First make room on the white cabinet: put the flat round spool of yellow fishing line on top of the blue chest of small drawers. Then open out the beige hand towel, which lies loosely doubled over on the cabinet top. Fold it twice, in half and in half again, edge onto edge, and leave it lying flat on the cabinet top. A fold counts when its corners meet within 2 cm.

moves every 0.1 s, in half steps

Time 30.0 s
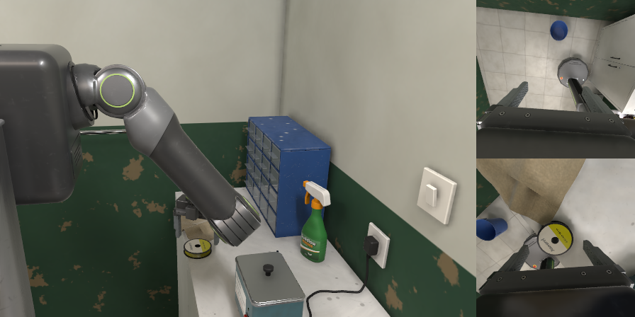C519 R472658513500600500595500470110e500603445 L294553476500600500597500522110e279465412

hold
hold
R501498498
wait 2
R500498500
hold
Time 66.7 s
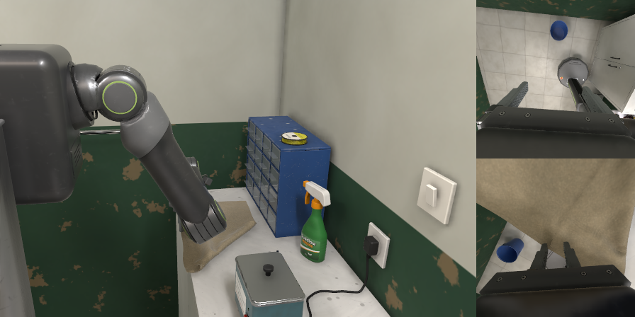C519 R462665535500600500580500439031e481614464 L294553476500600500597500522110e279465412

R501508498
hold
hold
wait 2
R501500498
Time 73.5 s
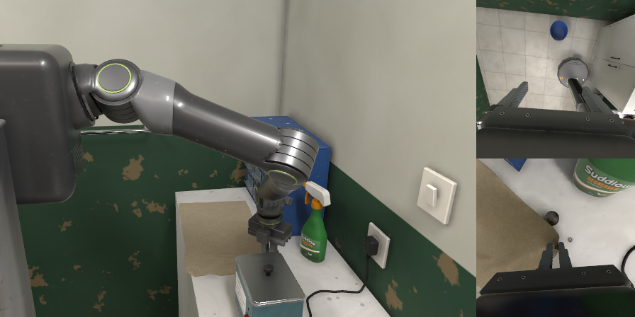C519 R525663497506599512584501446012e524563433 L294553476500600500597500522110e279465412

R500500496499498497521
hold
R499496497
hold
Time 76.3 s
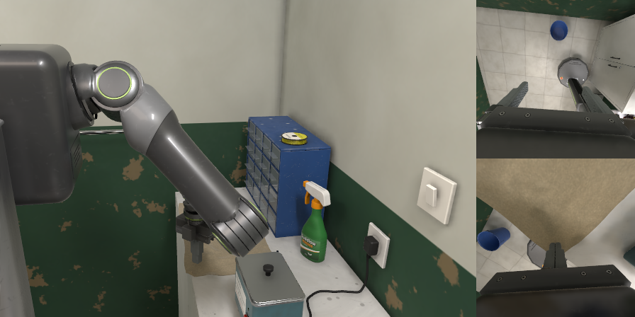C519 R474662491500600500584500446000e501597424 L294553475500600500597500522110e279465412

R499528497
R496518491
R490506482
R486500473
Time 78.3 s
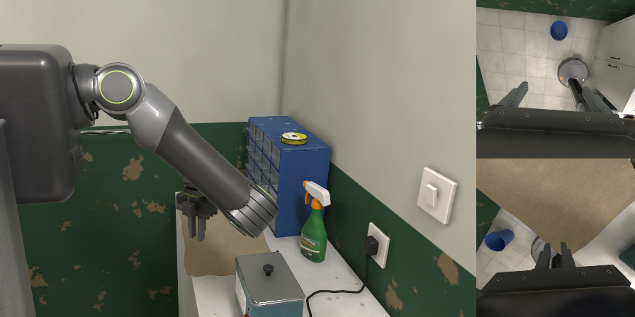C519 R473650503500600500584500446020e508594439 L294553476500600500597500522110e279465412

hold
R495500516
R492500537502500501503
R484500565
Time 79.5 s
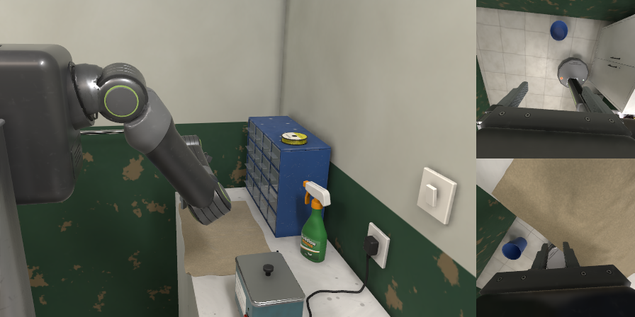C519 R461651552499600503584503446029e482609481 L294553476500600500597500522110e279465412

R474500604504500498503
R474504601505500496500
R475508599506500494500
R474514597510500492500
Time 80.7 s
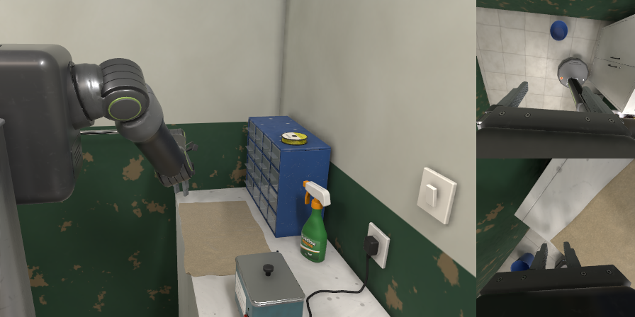C519 R450656591507599512585500447032e456600512 L294553476500600500597500522110e278466411

R500520500495500501500
R499530502492502505500
R498534499490502505500
R498528499491500504500
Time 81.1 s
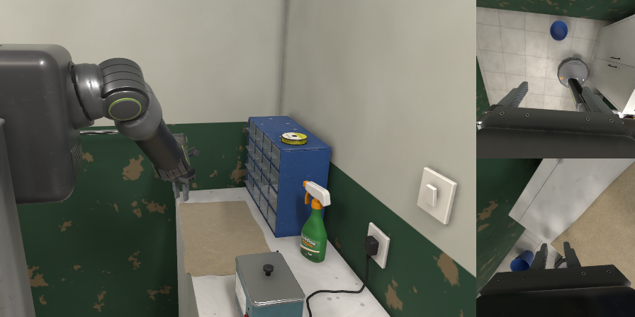C519 R450663592505600505584499446032e454596516 L294553476500600500597500522110e278466411

R501522498493500503500
R502510497
hold
hold
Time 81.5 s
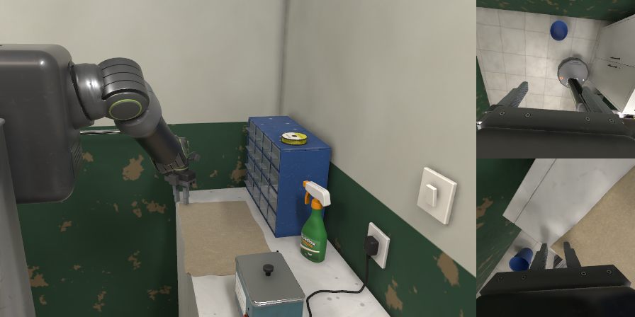C519 R450666592503600502584499446032e452593519 L294553476500600500597500522110e278466411

R500498496
hold
R500498496
hold
hold
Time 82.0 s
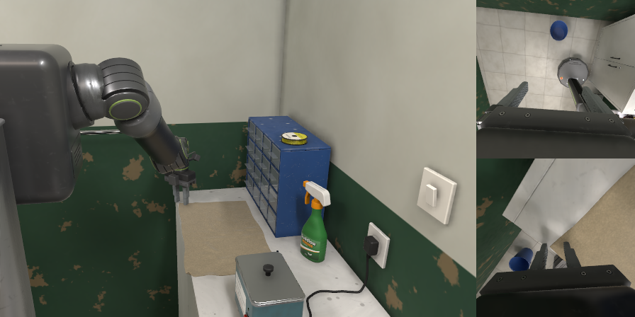C519 R450666592503600502584499446032e452593519 L294553476500600500597500522110e278466411

R500498496
R500500496
R500502496
R499504497
R499504497
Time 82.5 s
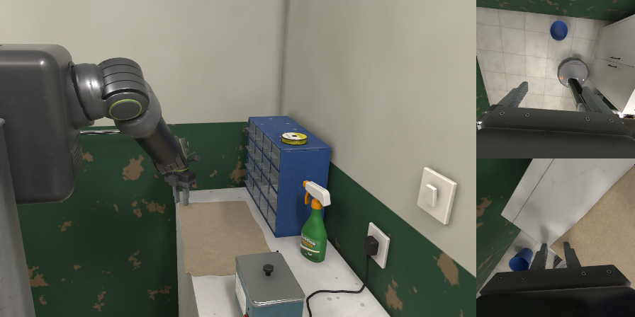C519 R450667592503600502584499446032e452593519 L294553476500600500597500522110e278466411

R500502496
R500498496
hold
R501498498
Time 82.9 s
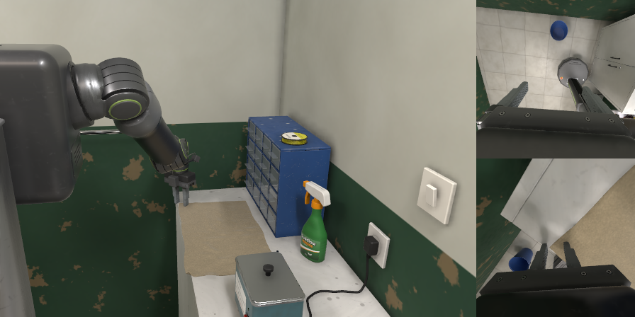C519 R450667592503600502584498446032e452593519 L294553476500600500597500522110e278466411

hold
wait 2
R502498497
R503500495500498500493
R506500494
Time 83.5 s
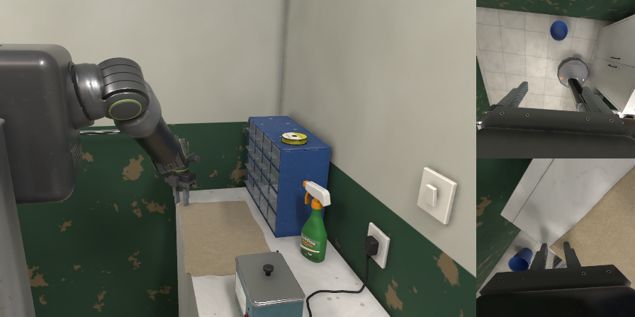C519 R450667592503600502585498447032e452593519 L294553476500600500597500522110e278466411

R507500492500500500487
R507500492
R507500492499500502490
R507500492
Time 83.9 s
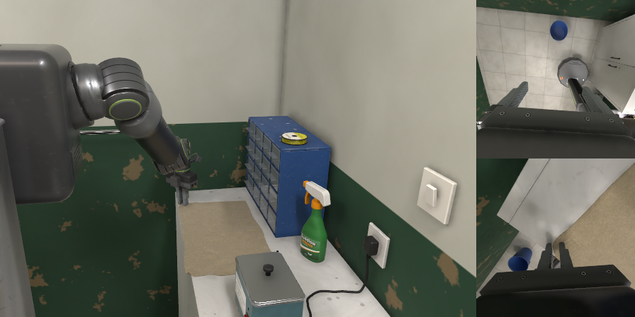C519 R452667591503600502585499447014e453593519 L294553476500600500597500522110e278466411

R507500492500500500493
R507500492
R507500492500500500495
R509500494
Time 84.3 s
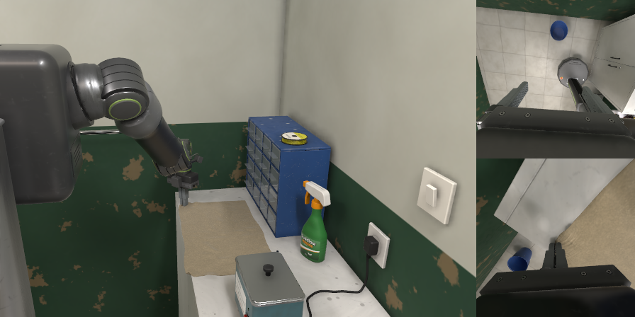C519 R453667590503600502585499447001e454594518 L294553476500600500597500522110e278466411

R509498494
hold
R503496495
hold
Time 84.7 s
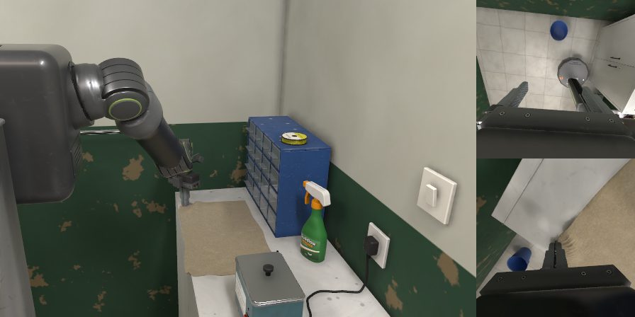C519 R454667590503600502585498447001e455595517 L294553476500600500597500522110e278466411

R501494498
R502488497
R503480495
R504476493
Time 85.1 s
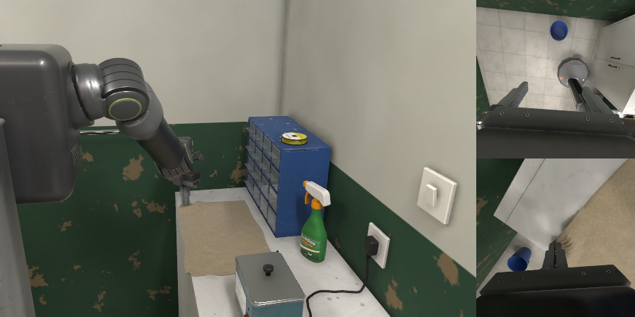C519 R454664589503600502585498447001e456596516 L294553476500600500597500522110e278466411

R506474494
R503484495
hold
R499498497
hold
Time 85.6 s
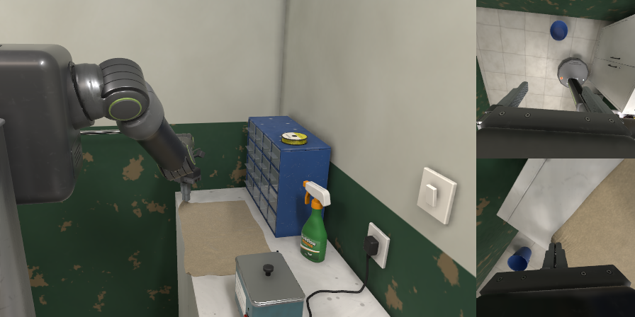C519 R455661589503600502585498447001e458596515 L294553476500600500597500522110e278466411

R500496496
R502484492504506500500
R505466484510512503500
R505446473516518505500
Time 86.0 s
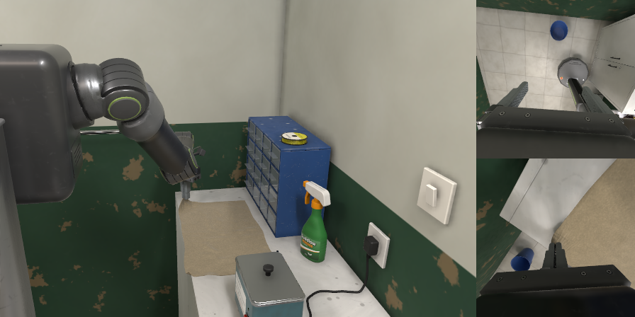C519 R455658588502600505582501443001e461599511 L294553476500600500597500522110e278466411

R507432462517522506500
R508428456518526509500
R507428453520526510500
R508432449520526510500
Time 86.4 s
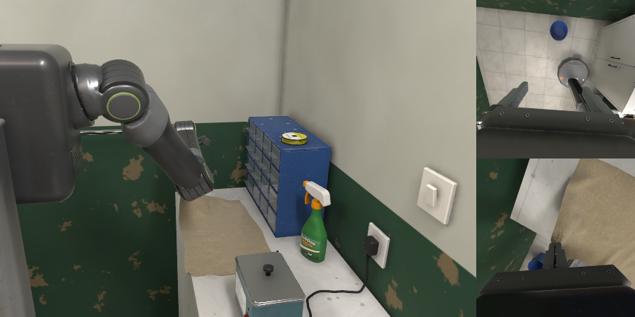C519 R457643579499598520570515430001e473605498 L294553476500600500597500522110e278466411

R509434442517528510500
R512438435516528512500
R513442428516528512500
R514448422513528513500
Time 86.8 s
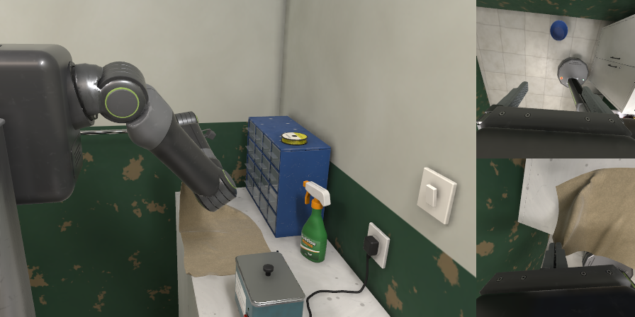C519 R459629565497594533553530420001e489603484 L294553476500600500597500522110e279466412

R515454418511528513500
R514464415508530514500
R516474412505530515500
R516484409503528514500
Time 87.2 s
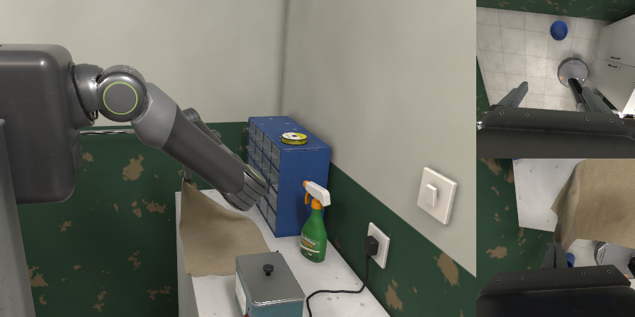C519 R462622549496592540534539414001e507593469 L294553476500600500597500522110e279466412

R516494409500528512500
R516506409495528511500
R515516411493528512500
R514526412488528512500
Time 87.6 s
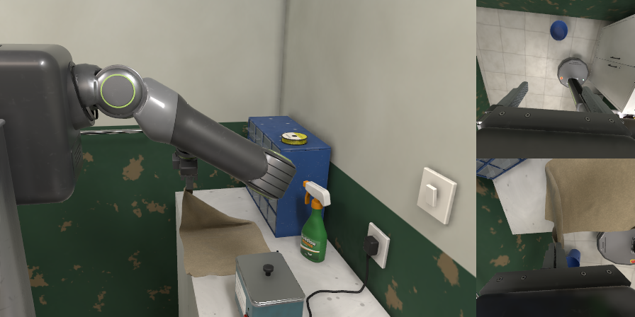C519 R466622526496592539508539408001e519579454 L294553476500600500597500522110e279465412

R515534413486528512500
R516544416484528511500
R514554419483530508500
R511562425482530506500
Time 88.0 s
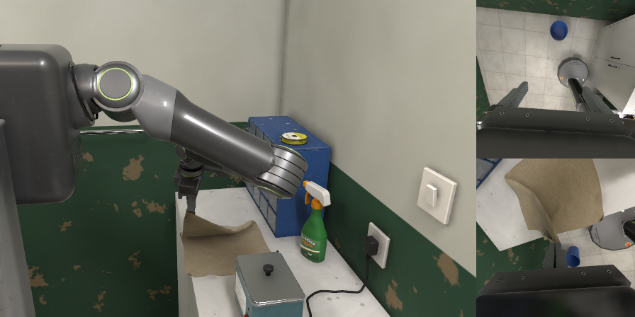C519 R469632508496596529485528405001e521575439 L294553476500600500597500522110e279465412

R510568429481530505500
R510572438480528502500
R508572444480526502500
R506566455481524500500
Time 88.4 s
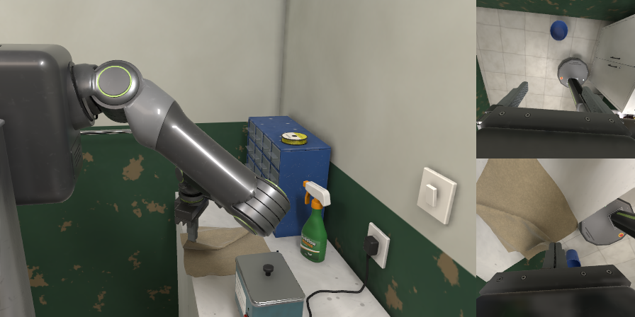C519 R471648494498599515464513408001e510587424 L294553476500600500597500522110e279465412

R506560466484522500500
R505554473486520501500
R503548476487516499500
R503536480489512498500
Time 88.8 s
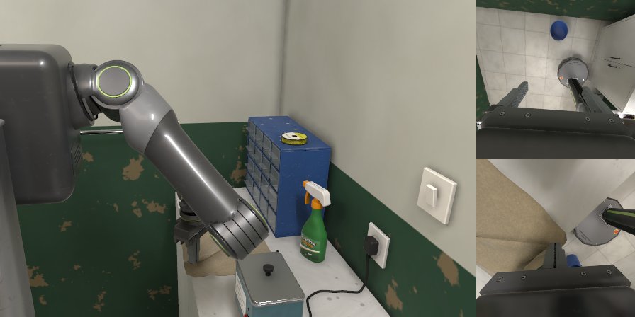C519 R472661488500600504450503413001e500596420 L294553476500600500597500522110e279465412

R502524485493508500500
hold
R499502497500502500500
hold
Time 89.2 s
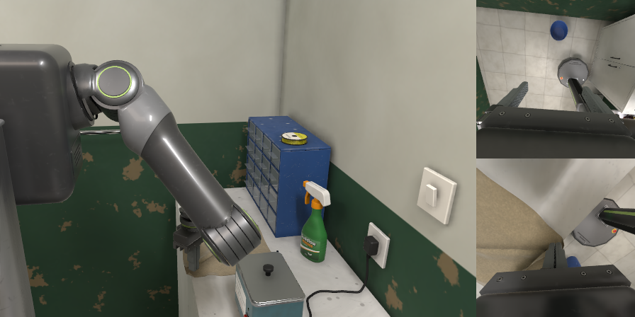C519 R472664487500600500447500415001e498598419 L294553476500600500597500522110e279465412

hold
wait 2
R503498499
R502500501
hold
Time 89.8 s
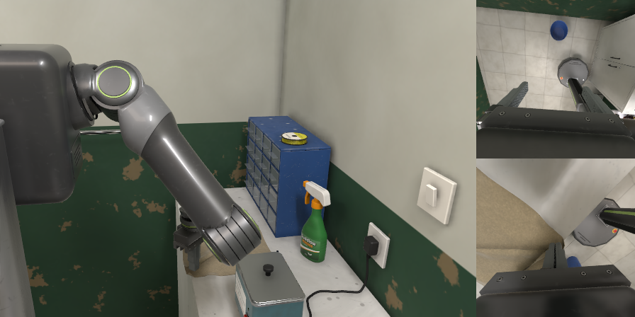C519 R473664487500600500447500415001e498598419 L294553476500600500597500522110e279465412

hold
R501498498
hold
R501498498500500500510
R499498497500500500507
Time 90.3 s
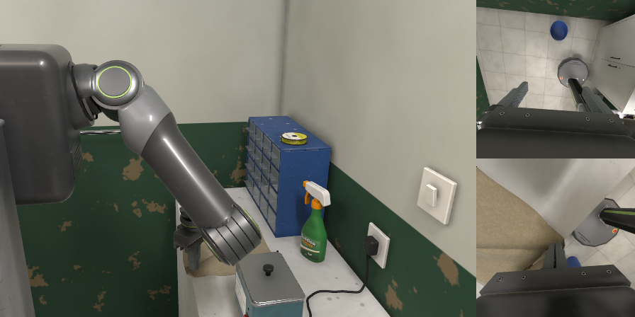C519 R473664487500600500447500415001e498598419 L294553476500600500597500522110e279465412

hold
hold
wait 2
R501500498
hold
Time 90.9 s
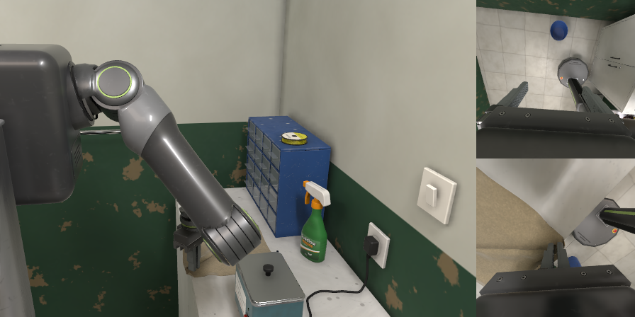C519 R473664487500600500447500415006e498598419 L294553476500600500597500522110e279465412

R501498498500500500514
hold
R499498497500500500528
R499496497
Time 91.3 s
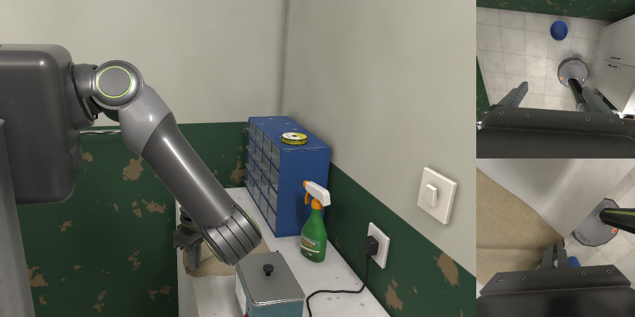C519 R473664487500600500447500415006e498598420 L294553476500600500597500522110e279465412

R499490497500500500536
R499482497
R499472502500496500500
R500464507500490500500
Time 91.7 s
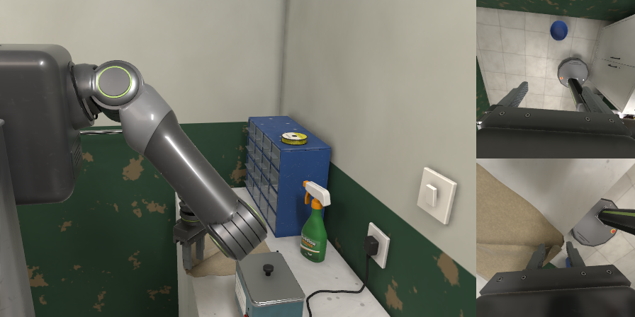C519 R472659488500600500449500414042e501596421 L294553476500600500597500522110e279465412

R501462517498482499500
R501466526498474499500
R498472534498468499500
R498480538498464499500
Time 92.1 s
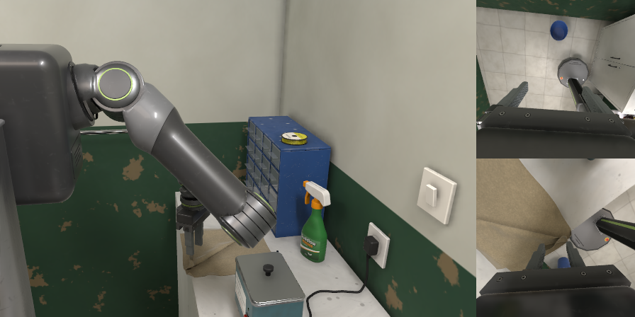C519 R472652494501600499468499405042e506594429 L294553476500600500597500522110e279465412

R497488543498464499497
R500494547500464500500
R499498548502464501500
R498500550502464501500
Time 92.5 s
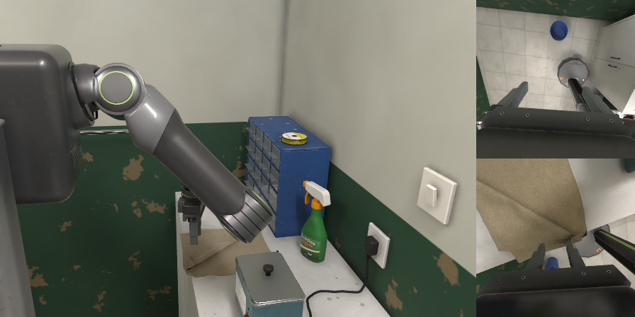C519 R472651505501600499495499400039e505597439 L294553476500600500597500522110e279465412

R498502550500466500500
R498500550500466500500
R499500548502466501500
R498500546502464501500
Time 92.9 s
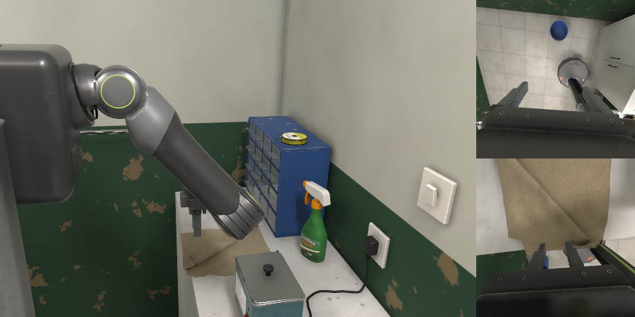C519 R472652516501600499522499402039e502602449 L294553476500600500597500522110e279465412

R498500546500464500497
R498500546500466500500
R498500546502466501500
R499500548502464501500
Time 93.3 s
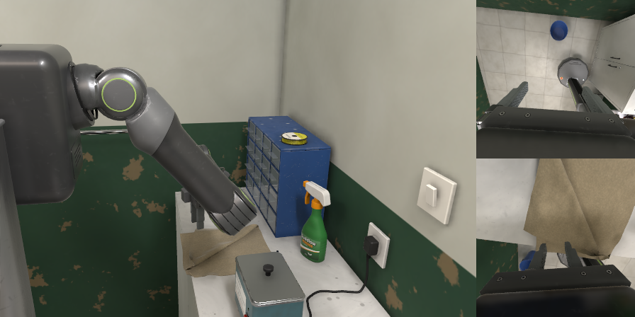C519 R471652526501600500544500410036e498604458 L294553476500600500597500522110e279465412

R499500548500464500497
R498498546500464500500
R498498546502466501500
R498500546502466501500
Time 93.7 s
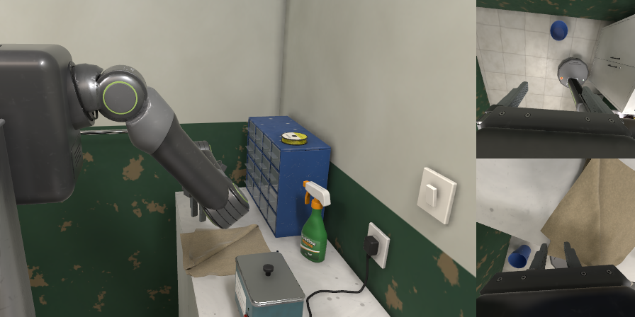C519 R471652537500600500567500426033e494606468 L294553476500600500597500522110e279465412

R498500538500468500500
R498498529500476500500
R500498516500486500500
hold
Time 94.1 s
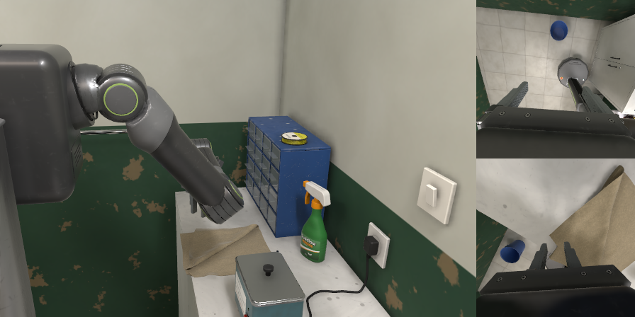C519 R471652544500600499580500440033e491606474 L294553476500600500597500522110e279465412

hold
hold
hold
R499516502501504498500
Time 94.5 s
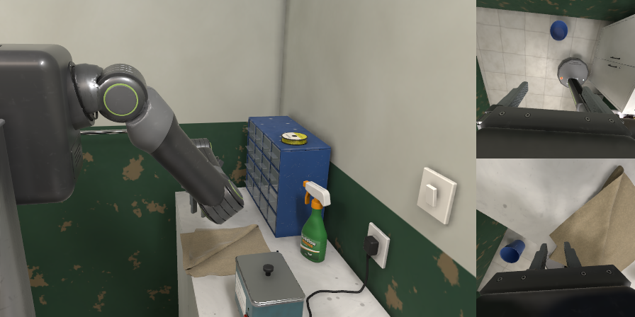C519 R471653544500600500579500439033e491606474 L294553476500600500597500522110e279466412

R499532506499510497500
R498542503498510499500
R497546501498508499500
R500538500
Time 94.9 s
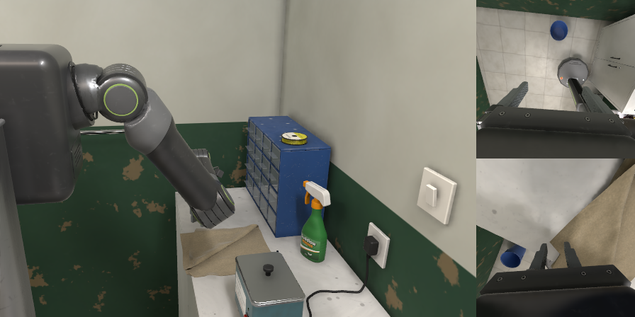C519 R470662545501600498575498434033e486609474 L294553476500600500597500522110e279465412

R500524500
R499510497
R500502496
hold
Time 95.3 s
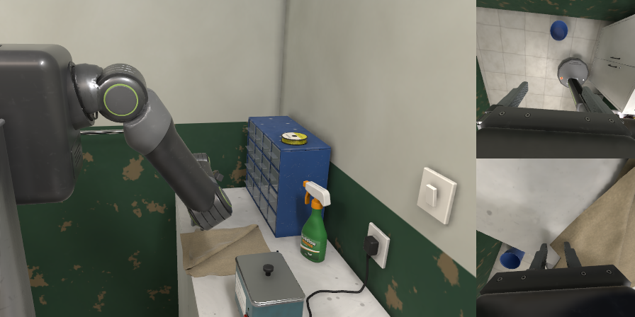C519 R470665545501600498575498434033e484610474 L294553476500600500597500522110e279466412

hold
hold
R498502499
R498504499
R501504498
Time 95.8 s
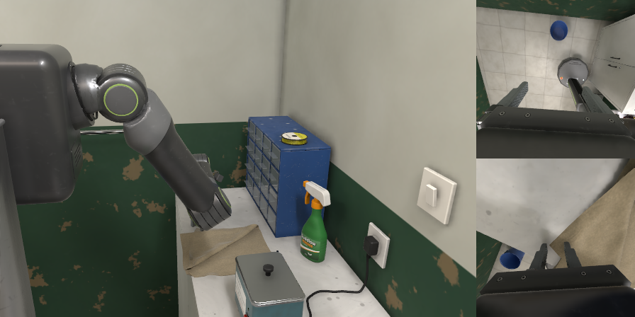C519 R470665545501600498575498434033e484611474 L294553476500600500597500522110e279465412

R501504498
R499506497
R499506497
R501506498
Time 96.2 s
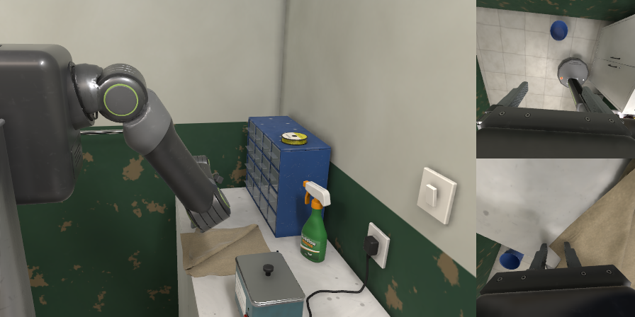C519 R470667545501600498575498434033e483611474 L294553476500600500597500522110e279465412

R499504497
R499498497
hold
hold
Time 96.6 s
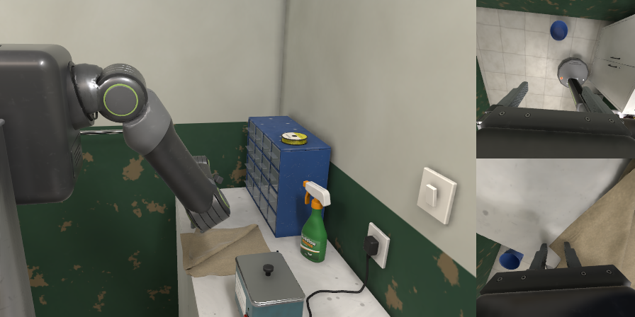C519 R470667545501600498575498434033e483611474 L294553476500600500597500522110e279465412

hold
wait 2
R498500499501500498497
R498500499501500498491
R500500496
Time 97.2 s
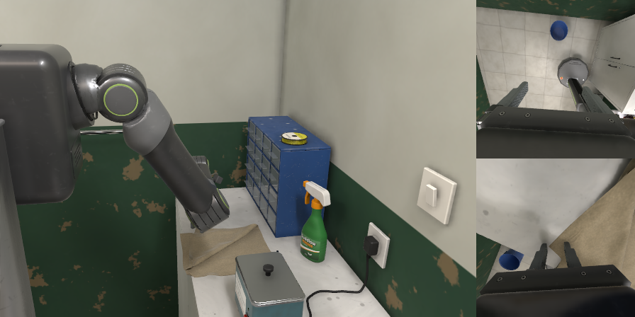C519 R470667545502600499575498434033e483611474 L294553476500600500597500522110e279465412

R504500493502500501484
R507500492
R506500494500500500493
R506500494
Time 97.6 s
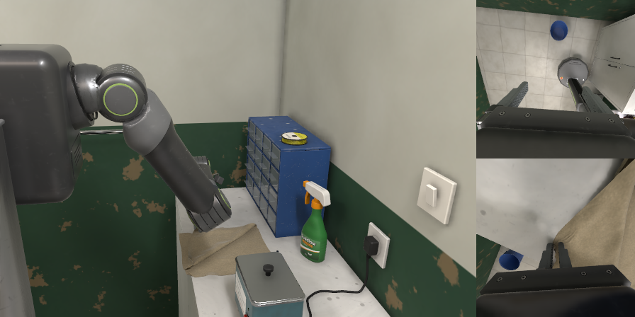C519 R471667544502600499575498434010e484611473 L294553476500600500597500522110e279465412

R506500494500500500497
R507500492
R507500492500500500495
R506500494
